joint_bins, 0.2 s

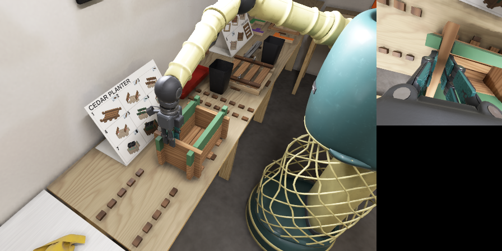R joints 110 -10 65 76 117 69 90, 693 335 171, 0 0 -100, -24 -97 0, 18. Torso joints 693. Camera 454 902 854, 21 -68 -71, -96 -29 0

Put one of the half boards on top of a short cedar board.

128 128 128 127 128 128 128 87 128
